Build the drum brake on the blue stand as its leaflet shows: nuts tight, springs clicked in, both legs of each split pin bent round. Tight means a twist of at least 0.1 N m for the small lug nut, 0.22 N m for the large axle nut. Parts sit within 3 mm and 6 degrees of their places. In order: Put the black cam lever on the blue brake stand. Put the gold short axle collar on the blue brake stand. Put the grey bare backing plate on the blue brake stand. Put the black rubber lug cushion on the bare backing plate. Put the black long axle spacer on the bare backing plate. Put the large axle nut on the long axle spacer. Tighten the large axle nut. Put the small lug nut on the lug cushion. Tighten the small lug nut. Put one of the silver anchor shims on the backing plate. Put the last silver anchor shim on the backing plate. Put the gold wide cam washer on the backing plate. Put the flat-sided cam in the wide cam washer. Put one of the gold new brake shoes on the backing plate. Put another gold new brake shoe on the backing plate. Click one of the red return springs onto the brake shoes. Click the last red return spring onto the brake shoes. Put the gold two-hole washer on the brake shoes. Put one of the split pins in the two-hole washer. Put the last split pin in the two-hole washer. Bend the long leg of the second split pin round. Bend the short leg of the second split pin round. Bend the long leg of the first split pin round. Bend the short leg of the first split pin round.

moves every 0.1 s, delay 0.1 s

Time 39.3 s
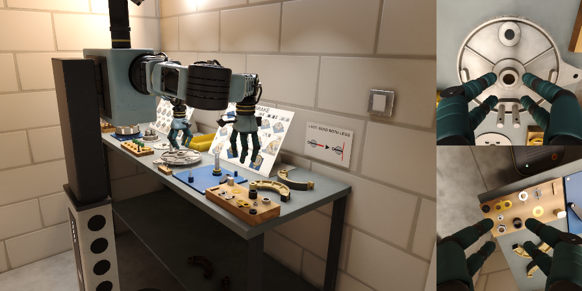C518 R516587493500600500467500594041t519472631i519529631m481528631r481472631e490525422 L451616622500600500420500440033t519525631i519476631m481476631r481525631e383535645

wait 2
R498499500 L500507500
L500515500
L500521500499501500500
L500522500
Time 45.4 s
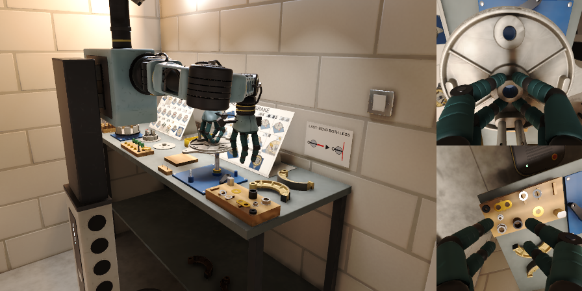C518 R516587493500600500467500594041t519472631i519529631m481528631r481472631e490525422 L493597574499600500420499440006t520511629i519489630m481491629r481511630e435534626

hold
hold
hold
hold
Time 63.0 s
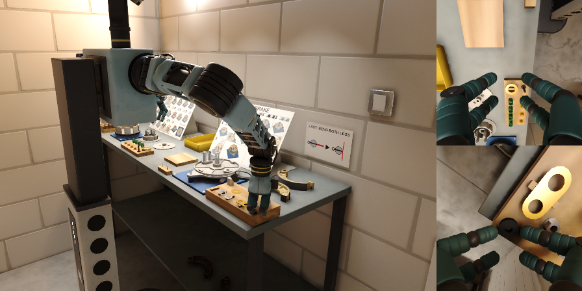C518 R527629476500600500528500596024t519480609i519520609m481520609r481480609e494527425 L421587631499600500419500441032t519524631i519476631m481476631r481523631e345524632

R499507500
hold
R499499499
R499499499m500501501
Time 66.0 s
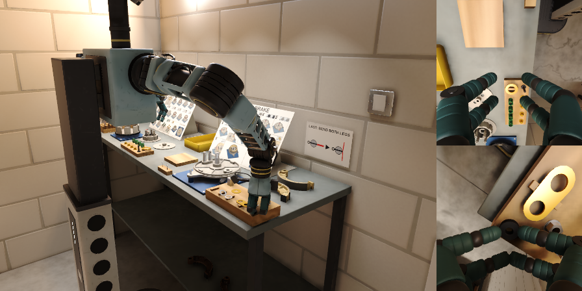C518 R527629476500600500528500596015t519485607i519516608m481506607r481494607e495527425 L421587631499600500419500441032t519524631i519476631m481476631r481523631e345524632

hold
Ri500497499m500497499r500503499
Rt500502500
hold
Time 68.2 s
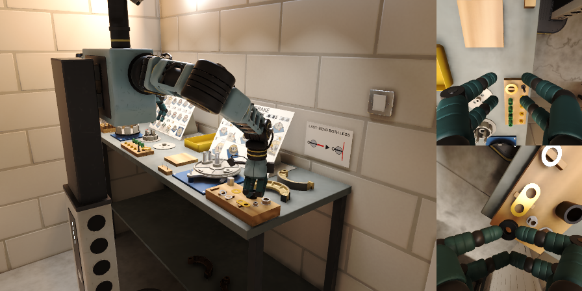C518 R521615484500600499532500595013t519485609i519514607m481506608r481495608e492526423 L421587631499600500419500441032t519524631i519476631m481476631r481523631e345524632

R461495551501508501500
R459497553501509500500
R458497554501509500500
R457498555501509500500e539516543
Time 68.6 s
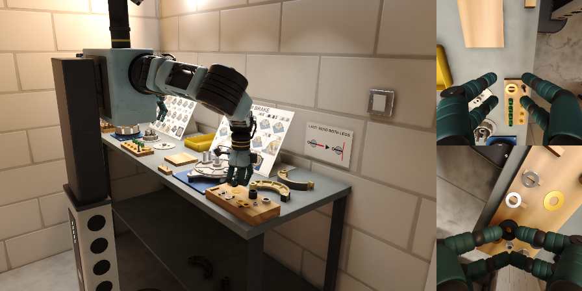C518 R509614501500600500541500591013t519485609i519514607m481506608r481495608e502530431 L421587631499600500419500441032t519524631i519476631m481476631r481523631e345524632

R457498556501509501500e540516552
R457498556501509500500
R457498556500509500500
R456498555500509500500
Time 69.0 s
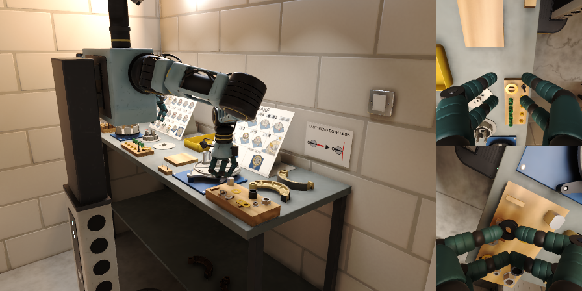C518 R497614517500600500549500587013t519485609i519514607m481506608r481495608e514535449 L421587631499600500419500441032t519524631i519476631m481476631r481523631e345523632

R457498554501509500500
R458499553501509501500e514520572
R460500551501509501500
R462502549501509500500t500506495i500495498
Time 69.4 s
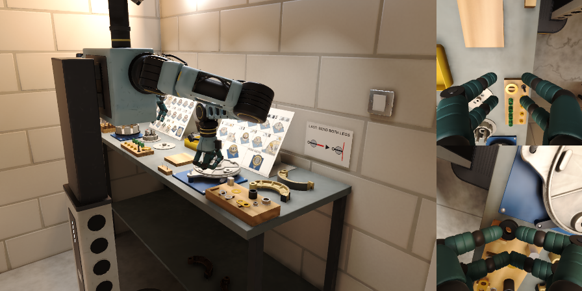C518 R484614534500600499558501582013t519485609i519514607m481506608r481495608e520542472 L421587631499600500419500441032t519524631i519476631m481476631r481523631e345524632

R466506543501507500500
R472509535501506500500
R481508523
hold
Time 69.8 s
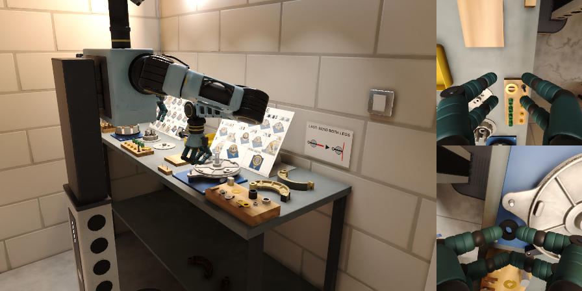C518 R473615548500600499564501577013t519485609i519514608m481506608r481495608e518548489 L421587631499600500419499441032t519524631i519476631m481476631r481523631e345524632

hold
hold
R500501498501500500500
hold
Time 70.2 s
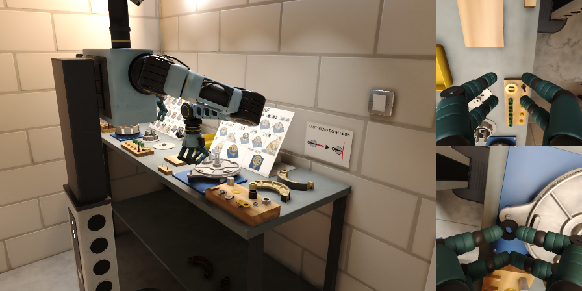C518 R472616550500600500565500576013t519485609i519514608m481506608r481495608e518549490 L421587631500600500419500441032t519524631i519476631m481476631r481523631e345524632

R500500499
R499503499
R498508498
R498513498
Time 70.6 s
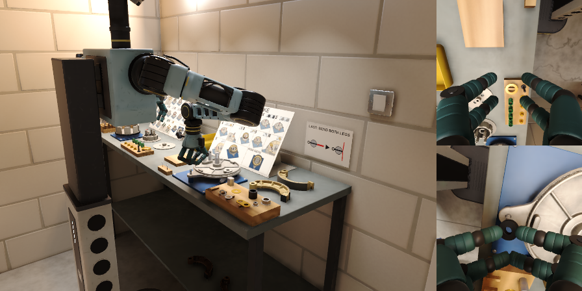C518 R472617550500600500565500576013t519485609i519514608m481506608r481495608e517549490 L421587631500600500419500441032t519524631i519476631m481476631r481523631e345524632

R499515498
R500515499
R499513498
R499512498t500506495i500495499
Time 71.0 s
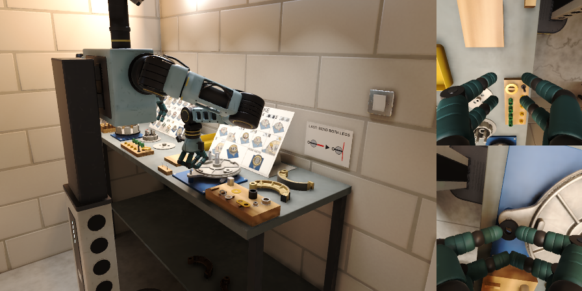C518 R471622550500600500565500576013t519485609i519514608m481506608r481495608e517551490 L421587631500600500419500441032t519524631i519476631m481476631r481523631e345524632

R500511499
R500510499
R500510499
R499509499e499501501
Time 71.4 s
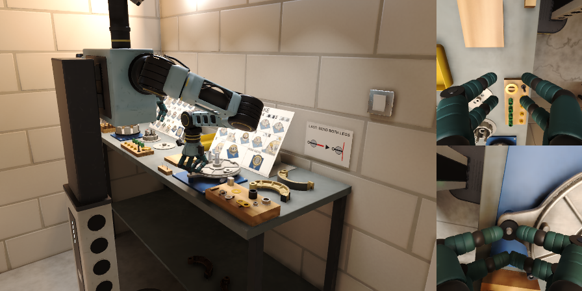C518 R472625550500600500565500576013t519486608i519515610m481506608r481495608e516553490 L421587631500600500419500441032t519524631i519476631m481476631r481523631e345524632

Rt500505497i500493496e500499501
R500503499
Rt500504498
R500502499500500500500
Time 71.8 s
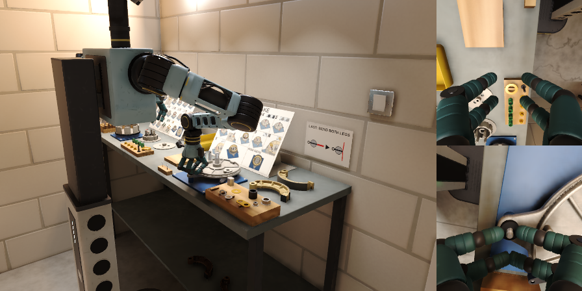C518 R471626550500600501565500576012t519487607i519515609m481506608r481495608e516552490 L421587631500600500419500441032t519524631i519476631m481476631r481523631e345523632

hold
R500500499
hold
hold
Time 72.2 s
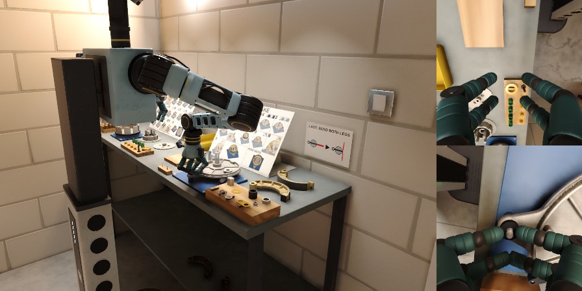C518 R471626550500600501565500576012t519487607i519515609m481506608r481495608e516552490 L421587631500600500419500441032t519524631i519476631m481476631r481523631e345523632

hold
R500500499500500500500
hold
hold
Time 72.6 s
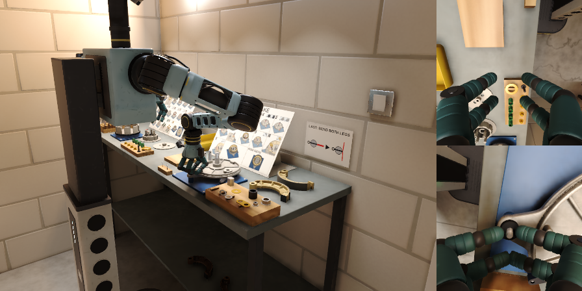C518 R471626550500600501565500576012t519487607i519515609m481506608r481495608e516552490 L421587631500600500419500441032t519524631i519476631m481476631r481523631e345523632

Rt500504498i500493496
R500500499
hold
hold
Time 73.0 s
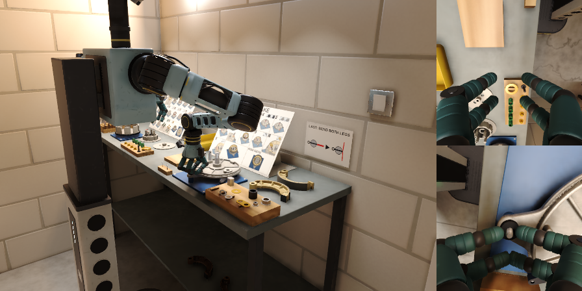C518 R471626550500600501565500576012t519487607i519514609m481506608r481495608e516552490 L421587631500600500419500441032t519524631i519476631m481476631r481523631e345523632

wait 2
Rt500502499i500496497m500496497r500504497
Rt500501500i500499500m500499500r500501500
Rt500498500i500502500m500502500r500498500
Rt500496500i500505500m500504500r500496500
Rt500495500m500504499r500496499
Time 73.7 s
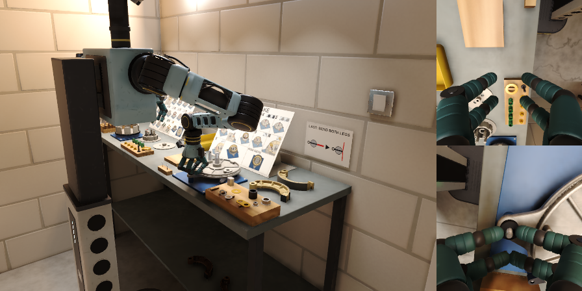C518 R471626550500600501565500576013t519486607i519515609m481507609r481493609e516552490 L421587631500600500419500441032t519524631i519476631m481476631r481523631e345523632

Rt500499501i500502500m500509500r500491500
Rt500500501
Ri500499500r500493501
R499498499m500503500
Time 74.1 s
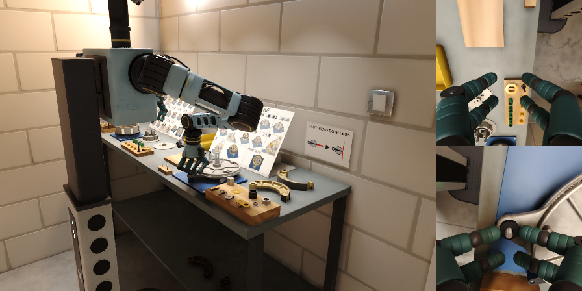C518 R471626550500600501565500576019t519483608i519518609m481515609r481485609e516552490 L421587631500600500419500441032t519524631i519476631m481476631r481523631e345523632

R500495499
R503490496500501499500t500499501
R511484489
R521480479499501498500
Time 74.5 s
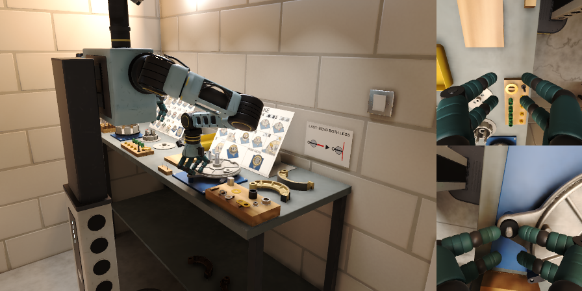C518 R472625550500600501565499576019t519483609i519518609m481517609r481482609e517551489 L421587631500600500419500441032t519524631i519476631m481476631r481523631e345523632

R533482469498502498500
R542485462497502497500
R548489457496503497500
R550491455496502497500e501476446
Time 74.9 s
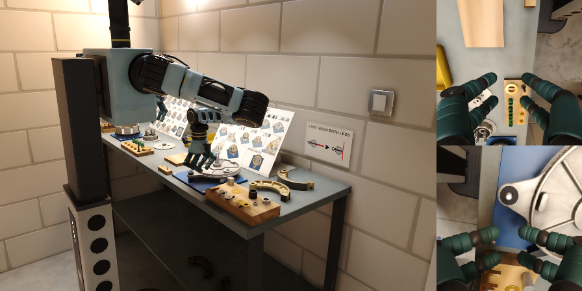C518 R482619540502600499566499575019t519482609i519518609m481517609r481482609e519545475 L421587631500600500419500441032t519524631i519476631m481476631r481523631e345523632

R551492453496503497500e497474444
R552493453496503496500
R552493453496503496500
R552494452496503496500
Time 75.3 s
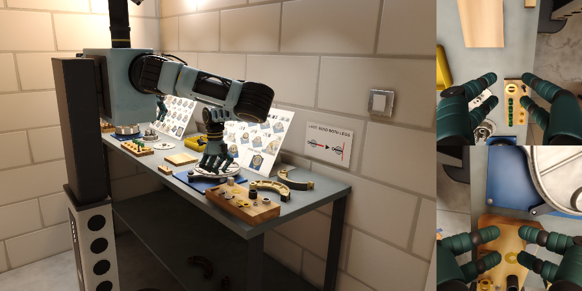C518 R499617526506600495569500573019t519482609i519518609m481517609r481482609e517537457 L421587631500600500419500441032t519524631i519476631m481476631r481523631e345523632

R552494453496503496500
R551495454496502496500
R549497456496502496500
R545500460497502496500
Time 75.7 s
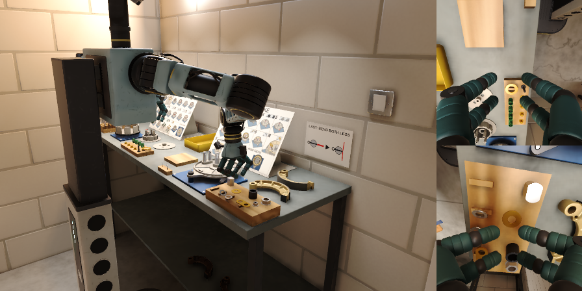C518 R515615512509599491570500571019t519482609i519518609m481517609r481482609e511533443 L421587631500600500419500441032t519524631i519476631m481476631r481523631e345523632

R539505465497502497500
R530507473
R518506483498501498500
hold
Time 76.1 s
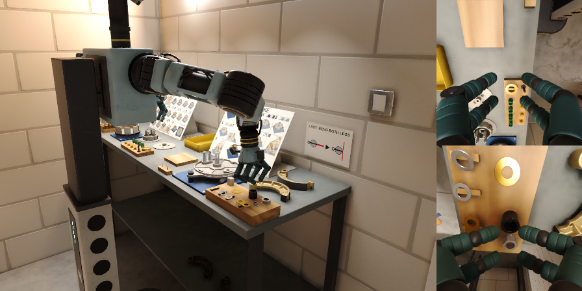C518 R528617500511599488572500570019t519482609i519518609m481517609r481482609e508531438 L421587631499600500419500441032t519524631i519476631m481476631r481523631e345523632

hold
hold
R499499499
R499500499t500495500i500505500m500505500r500495500
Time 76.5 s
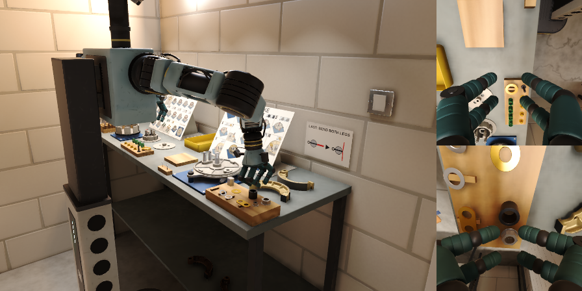C518 R529617500512598487572500569019t519482609i519518609m481517609r481482609e508531438 L421587631499600500419500441032t519524631i519476631m481476631r481523631e345523632

R500506499t500492501i500508501m500509501r500492501
R500513499
R500519499m500505501
R499521499
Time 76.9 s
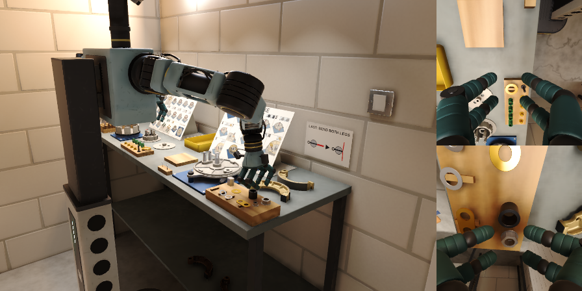C518 R529621499512598487572500569034t519475610i519525610m481525610r481475610e508532439 L421587631499600500419500441032t519524631i519476631m481476631r481523631e345523632

R499519500
R499515499
R499509500
hold
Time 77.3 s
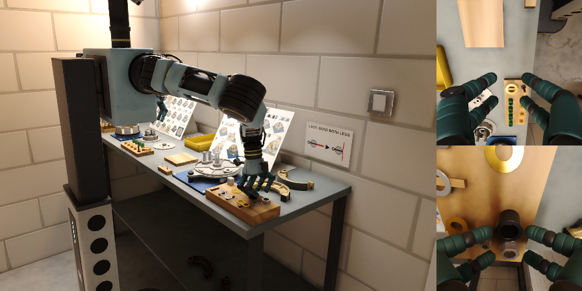C518 R529625500512598487572500569035t519474610i519525610m481526610r481475610e509534441 L421587631499600500419500441032t519524631i519476631m481476631r481523631e345523632

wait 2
R500500499
hold
Rt500504499i500496499m500496499r500504499
hold
Ri500496499
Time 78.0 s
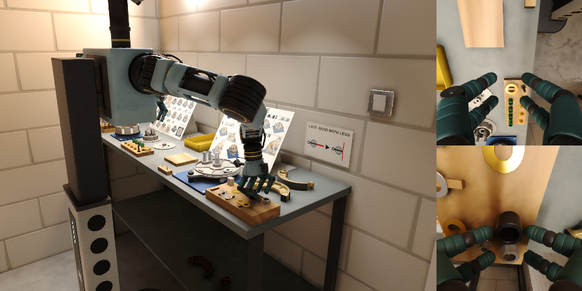C518 R529626500512598488572500569031t519476610i519524609m481524610r481476610e509534441 L421587631499600500419500441032t519524631i519476631m481476631r481523631e345523632

Rt500505500i500495500m500495500r500505500
Rt500505500i500495500m500495500r500505500
Rt500500499i500501500m500495500r500505500
Rt500499499i500501499m500495500r500505500
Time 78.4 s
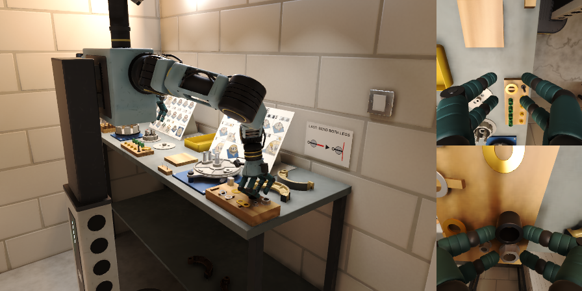C518 R529626499512598488572500569025t519480610i519521610m481519609r481481609e509534441 L421587631499600500419500441032t519524631i519476631m481476631r481523631e345523632

Rm500495500r500505500
Rm500495500r500505500
Rm500495500r500505500
Rm500495500r500505500
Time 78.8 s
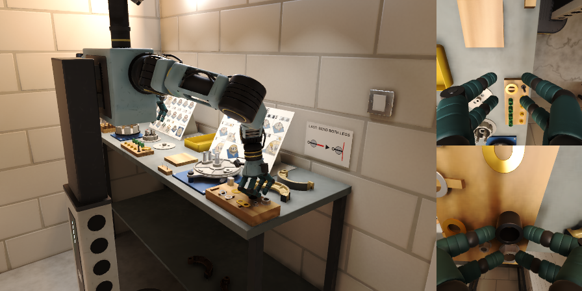C518 R529626500512598488572500569028t519478609i519522609m481513609r481487609e509534441 L421587631499600500419500441032t519524631i519476631m481476631r481523631e345523632

Rm500495500r500505500
Rm500495500r500505500
Rm500495500r500505500
Rt500501499i500498499m500499499r500501499
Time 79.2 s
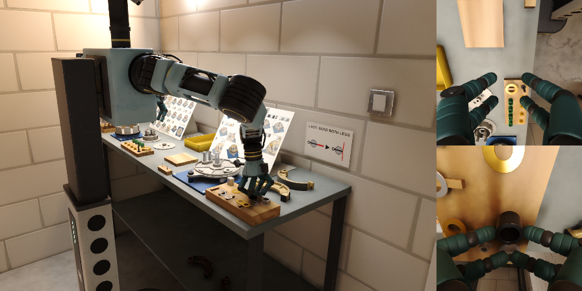C518 R529626500512598488572500569028t519478609i519522609m481508609r481493609e509534441 L421587631499600500419500441032t519524631i519476631m481476631r481523631e345523632

Rt500504498i500495498m500497497r500503497
Rt500506497i500492496m500494494r500505494
Ri500492496r500506495
Rt500505498i500491496m500494496r500506496
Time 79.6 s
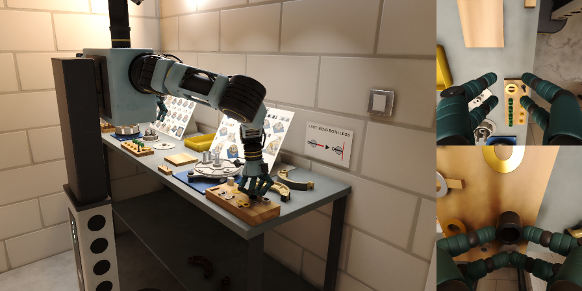C518 R529626500513598487572500569024t519480608i519521609m481506608r481494607e509534441 L421587631499600500419500441032t519524631i519476631m481476631r481523631e345523632

hold
R499498500
R499487499
R499474500
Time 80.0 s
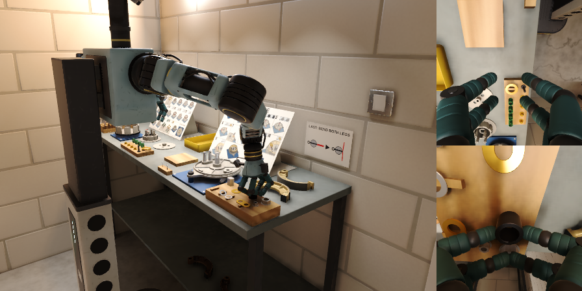C518 R529626500512598487572500569024t519480609i519520609m481506608r481494608e509534441 L421587631499600500419500441032t519524631i519476631m481476631r481523631e345523632

R497464505e498488495
R493461512
R487466526500501500500
R481474539
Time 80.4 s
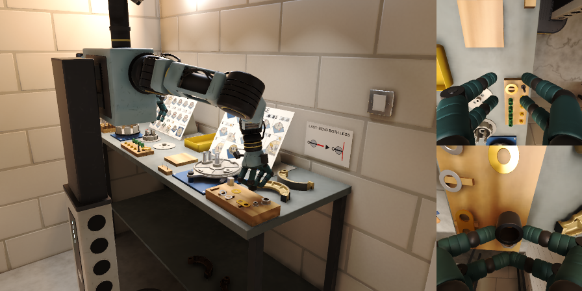C518 R528614503513598488572499569024t519480609i519520609m481506608r481494608e509531440 L421587631499600500419500441032t519524631i519476631m481476631r481523631e345523632

R476480550500502500500
R474484557500502500500
R471486561e526504559
R470486564500502500500e523506565
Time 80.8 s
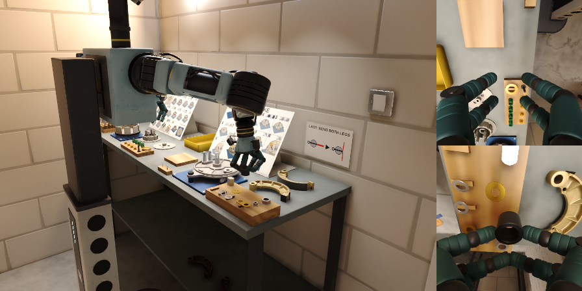C518 R521609517513598487573499568024t519480609i519520609m481506608r481494608e517533453 L421587631499600500419500441032t519524631i519476631m481476631r481523631e345523632

R469487565500502500500e519504568
R468487566501502500500e513505569
R469488565501502500500
R469488565501502500500
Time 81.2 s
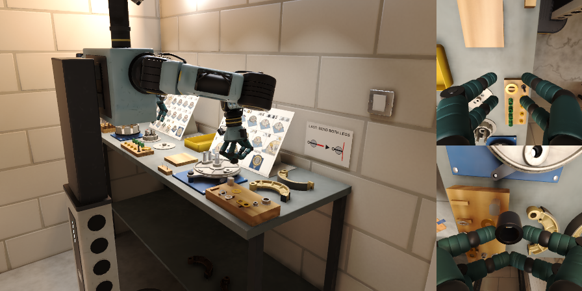C518 R512605538512598486575500566024t519480609i519520609m481506608r481494608e522534475 L421587631499600500419500441032t519524631i519476631m481476631r481523631e345523632

R470490562501502501500
R471492560501502500500
R474497553
R478502545501501500500e486505549
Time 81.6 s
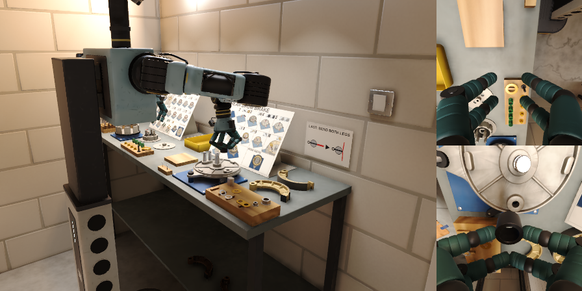C518 R502602560512598486577500564024t519480609i519520609m481506608r481494608e520536496 L421587631499600500419500441032t519524631i519476631m481476631r481523631e345523632

R484504530e489503533
hold
hold
hold
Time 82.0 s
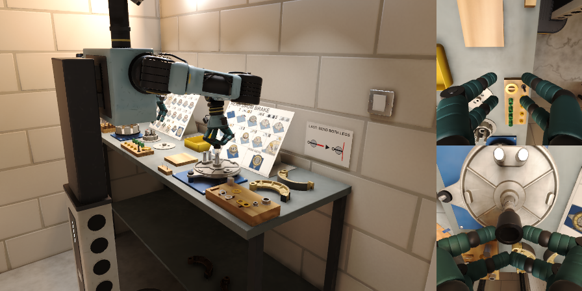C518 R498603568512598486577500564024t519480609i519520609m481506608r481494608e517537505 L421587631500600500419500441032t519524631i519476631m481476631r481523631e345523632

hold
R500500499501500500500
R500502499
R501507499502500501500
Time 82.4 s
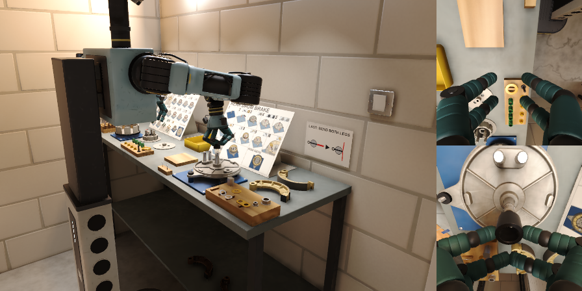C518 R498603568512598486577500564024t519480609i519520609m481506608r481494608e517537504 L421587631500600500419500441032t519524631i519476631m481476631r481523631e345523632

R501511498
R501513498
R500513498501500501500
R500512499
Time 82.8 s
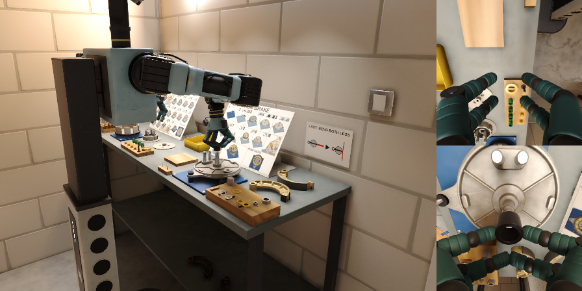C518 R498607568511599488577500564024t519480609i519520609m481506608r481494608e517539504 L421587631500600500419500441032t519524631i519476631m481476631r481523631e345523632

R499513499
R500516498
R500520498
R500522498
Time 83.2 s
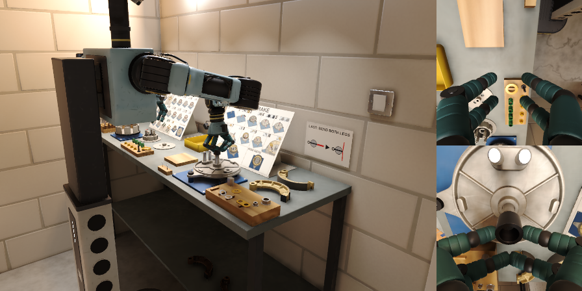C518 R498611568510599488577500564024t519480609i519520609m481506608r481494608e516541504 L421587631500600500419500441032t519524631i519476631m481476631r481523631e345523632

R500521498
R500518499
R500513499
R500508499
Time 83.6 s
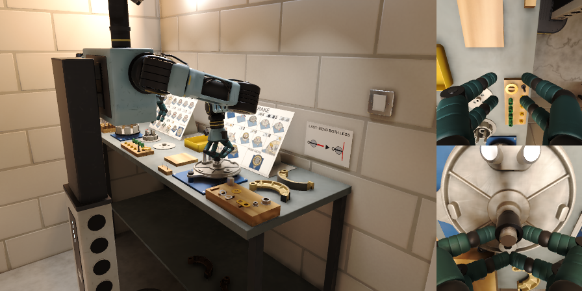C518 R498618568510599488577500564023t519480609i519520609m481506608r481494608e515544504 L421587631500600500419500441032t519524631i519476631m481476631r481523631e345523632

hold
hold
hold
Ri500494496m500495497r500505497
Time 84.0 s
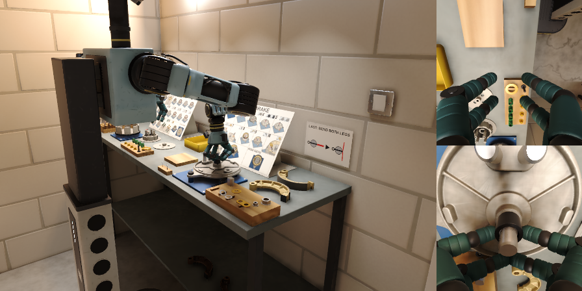C518 R498619568510599488577500564023t519480609i519520609m481506608r481494608e515545504 L421587631500600500419500441032t519524631i519476631m481476631r481523631e345523632

Rt500502499i500498499m500498499r500502499
Rt500499500i500501500m500501500r500499500
Rt500497500i500503500m500503500r500497500
Rt500496500i500504500m500505499r500495499
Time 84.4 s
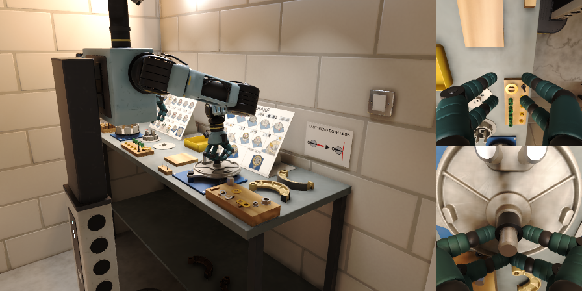C518 R498619568510599488577500564027t519478609i519521609m481507608r481493608e515545504 L421587631500600500419500441032t519524631i519476631m481476631r481523631e345523632

Rt500493503i500507503m500517501r500483501
Ri500504501r500484501
Rt500499500i500501500m500513501r500487501
Rt500502498
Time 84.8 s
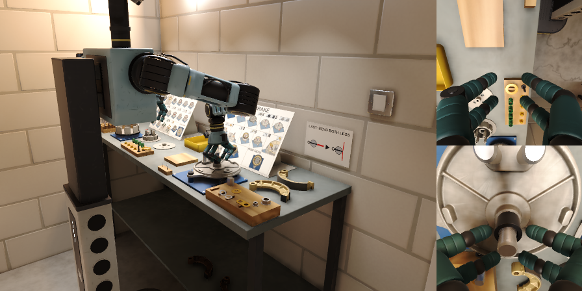C518 R498619568510599488577500564037t519473611i519526610m481523609r481478609e515545504 L421587631500600500419500441032t519524631i519476631m481476631r481523631e345523632

R500495498
R501489497500499500500
R506483487500493500500e509487486
R514481473500485501500e514483472
